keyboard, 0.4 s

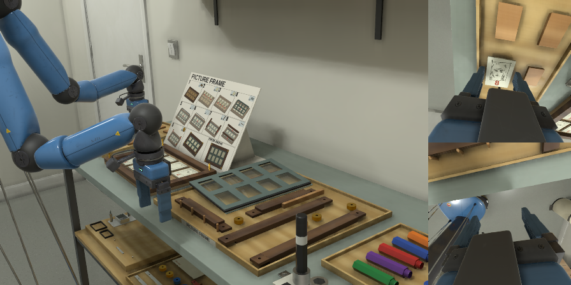R -171 529 1116, 0 100 0, 56 0 -83, 94. L -337 588 2012, 0 100 0, 63 0 -77, 64. Base. Camera 1470, -2 31 95, 100 5 0

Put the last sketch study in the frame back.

L> f3 x14
